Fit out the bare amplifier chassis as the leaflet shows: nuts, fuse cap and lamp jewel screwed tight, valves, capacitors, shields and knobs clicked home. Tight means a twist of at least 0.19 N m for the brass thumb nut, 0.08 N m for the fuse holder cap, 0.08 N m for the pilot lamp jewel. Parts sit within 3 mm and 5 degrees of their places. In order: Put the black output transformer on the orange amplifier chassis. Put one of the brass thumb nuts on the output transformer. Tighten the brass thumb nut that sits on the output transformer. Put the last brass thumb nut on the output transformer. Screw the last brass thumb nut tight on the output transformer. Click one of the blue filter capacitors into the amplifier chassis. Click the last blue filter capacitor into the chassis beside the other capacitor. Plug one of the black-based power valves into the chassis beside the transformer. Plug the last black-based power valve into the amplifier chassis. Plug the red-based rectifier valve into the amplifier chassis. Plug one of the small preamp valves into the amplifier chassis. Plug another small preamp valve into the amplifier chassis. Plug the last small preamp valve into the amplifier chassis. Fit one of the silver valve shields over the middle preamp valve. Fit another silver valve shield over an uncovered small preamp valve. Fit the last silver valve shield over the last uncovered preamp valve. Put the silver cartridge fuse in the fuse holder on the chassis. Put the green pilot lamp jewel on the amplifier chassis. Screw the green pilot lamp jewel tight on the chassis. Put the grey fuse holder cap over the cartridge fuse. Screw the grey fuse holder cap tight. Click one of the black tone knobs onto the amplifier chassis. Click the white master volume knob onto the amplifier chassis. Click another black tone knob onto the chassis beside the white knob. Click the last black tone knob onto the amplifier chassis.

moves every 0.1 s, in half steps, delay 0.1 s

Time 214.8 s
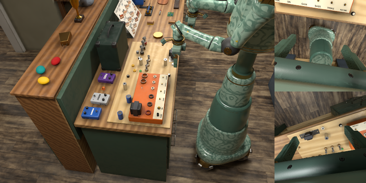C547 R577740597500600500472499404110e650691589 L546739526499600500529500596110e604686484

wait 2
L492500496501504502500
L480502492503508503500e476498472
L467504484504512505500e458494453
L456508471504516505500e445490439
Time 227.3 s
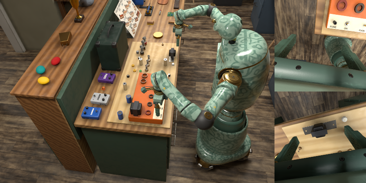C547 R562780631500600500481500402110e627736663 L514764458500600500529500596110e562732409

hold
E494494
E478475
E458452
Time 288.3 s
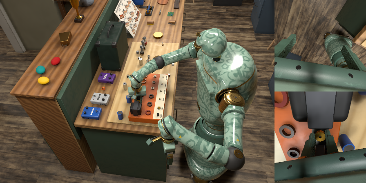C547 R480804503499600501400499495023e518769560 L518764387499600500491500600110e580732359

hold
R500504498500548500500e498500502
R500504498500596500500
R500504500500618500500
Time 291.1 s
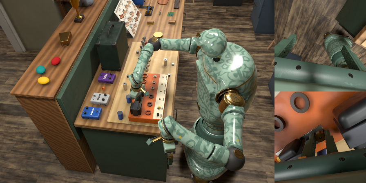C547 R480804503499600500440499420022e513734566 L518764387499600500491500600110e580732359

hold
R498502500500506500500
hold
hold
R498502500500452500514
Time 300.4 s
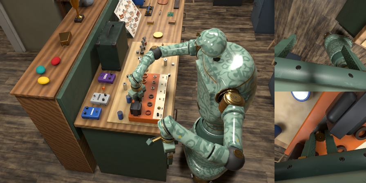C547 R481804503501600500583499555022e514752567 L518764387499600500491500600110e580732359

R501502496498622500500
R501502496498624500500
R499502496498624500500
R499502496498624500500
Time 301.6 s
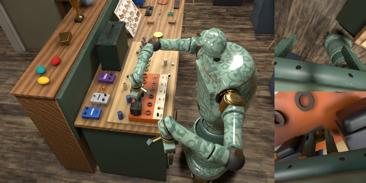C547 R480804502500600500449500414022e513734566 L518764387499600500491500600110e580732359

R496502501500530502500
hold
hold
R496502501500450502515
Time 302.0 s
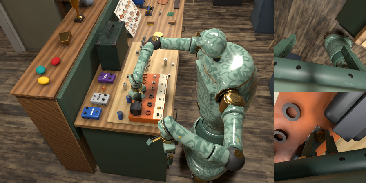C547 R480804503500600500424500435022e513731565 L518764387499600500491500600110e580732359

R496502501500400502509
R500502500500378500500
R502500500500376500500
R500498502500378500500
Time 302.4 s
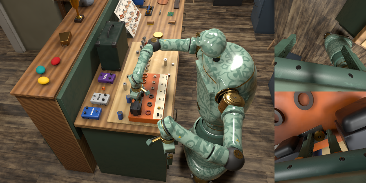C547 R480804502499600499471499404031e513736566 L518764387499600500491500600110e580732359

R500498502500378500500
R500500500500378500500
R502500500500378500500
R502500500500378500500
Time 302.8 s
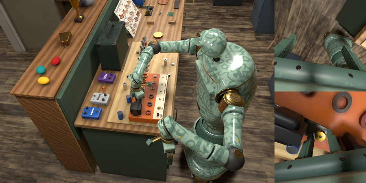C547 R480804502500600499557499418031e513743567 L518764387499600500491500600110e580732359

R502500500500376502500
R500500500500378502500
R500500500500378500500
R500500500500378500500
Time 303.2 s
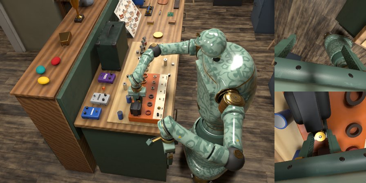C547 R481804502501600499600499493031e513749567 L518764387499600500491500600110e580732359

R502500500500378500500
R502500500500380500500
R502500500500378500500
R502498500500378500500
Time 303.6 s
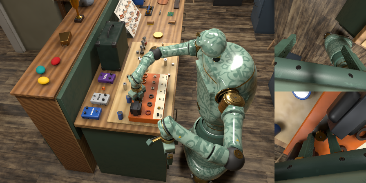C547 R481804502501600500568499574031e514754566 L518764387499600500491500600110e580732359

R502498500500378500500e507534491
R500500502500378500500
R500502502500376500500
R500500502500378502500
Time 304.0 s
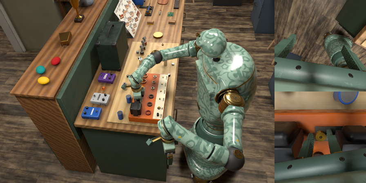C547 R481804503501600501484499599031e516761564 L518764387499600500491500600110e580732359

R500500500498376500500
R500500500500376500500
R502500500500396500481
R502498500500478500500e503508495
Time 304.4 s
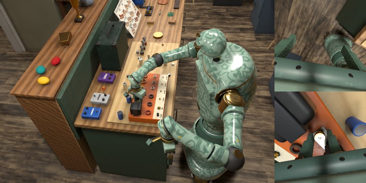C547 R480805503500600501413499550031e517766562 L518764387499600500491500600110e580732359

R502500500500566500500
R500498500500614502500
R500498500500624500500
R500498500500624500500
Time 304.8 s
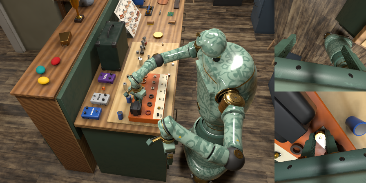C547 R481805503500600501427499569023e517765563 L518764387499600500491500600110e580732359

R502498500502622500500
R502498500500624500500e495476507
R502498500500624500500
R502498500500622500500
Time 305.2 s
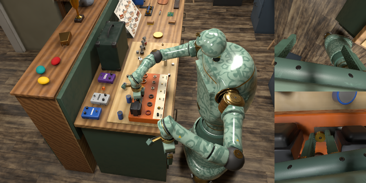C547 R481805503501600501509499600023e515759565 L518764387499600500491500600110e580732359

R502498500500624500500
R502498498500622500500
R502498498500622500500
R500498498500620500500
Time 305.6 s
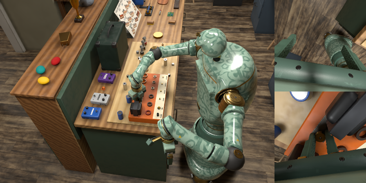C547 R481805502501600500584499554023e514753567 L518764387499600500491500600110e580732359

R500498498500622500500
R500498498498624500500
R497498496498624500500
R498498498500622500500
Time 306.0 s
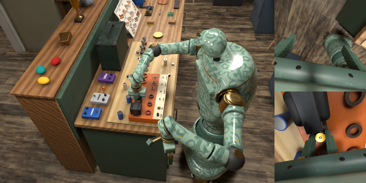C547 R481805502501600500595499469023e513747567 L518764387499600500491500600110e580732359

R498498498500624500500
R500498500500622500500
R500498500500622502500
R500498498500622502500
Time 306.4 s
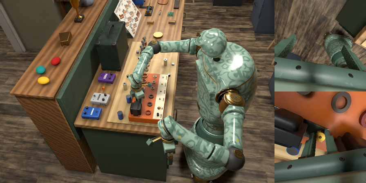C547 R480805502500600499535499406022e513740567 L518764387499600500491500600110e580732359

R500498498500622500500
R500498498500624500500
R500498500500614500500
R500498500500572500500
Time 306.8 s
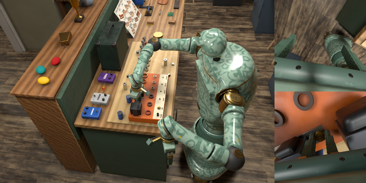C547 R480805503499600500448499414022e513734566 L518764387499600500491500600110e580732359

R500498498500528500500
hold
R500498498500500500500
hold
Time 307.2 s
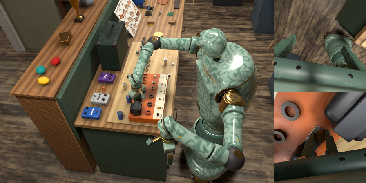C547 R480805503499600500424499435022e513731565 L518764387499600500491500600110e580732359

R500498498500490500514
R500498498500448500509
R500498498500404500500
R502500500500382500500
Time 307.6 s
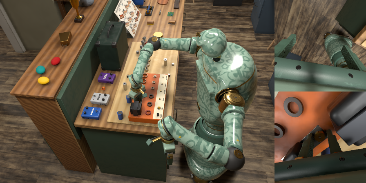C547 R480805502499600500441499419031e513732565 L518764387499600500491500600110e580732359

R502500502500376500500
R500500502500376500500
R500500500500378500500
R500500500500378500500
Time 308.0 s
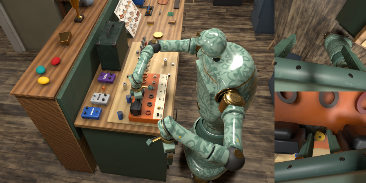C547 R480805502500600499526499404031e513739567 L518764387499600500491500600110e580732359

R502500500500376500500
R502500500500378500500
R502500500500376500500
R500498500500376500500
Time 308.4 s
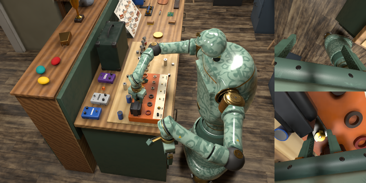C547 R481805502501600499592499460031e513745567 L518764387499600500491500600110e580732359

R500500500500376500500
R502500502500380502500
R502500502500378502500e506534497
R500498502500376500500
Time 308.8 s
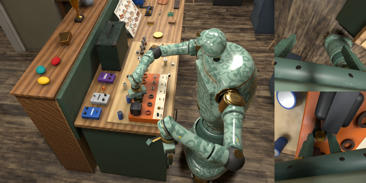C547 R481805502501600500588499547031e514751567 L518764387499600500491500600110e580732359

R500500500500376500500
R500498500500376500500
R502500500500376500500
R500500500500378502500
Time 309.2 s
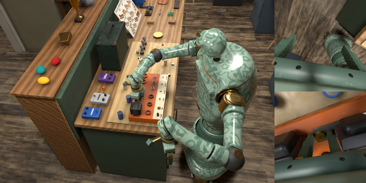C547 R481804503501600501518499598031e515757565 L518764387499600500491500600110e580732359

R500500500500378502500
R502498500500378500500e508532488
R502498500500378500500
R502500500500378500500
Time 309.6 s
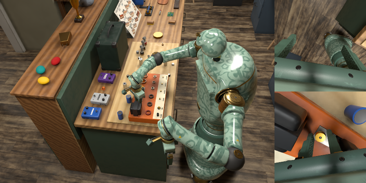C547 R481805503500600501434499575031e516763563 L518764387499600500491500600110e580732359

R500500502500396500481
R500500502500478500500
R502500500500566500500
R500500500500614500500e492476510
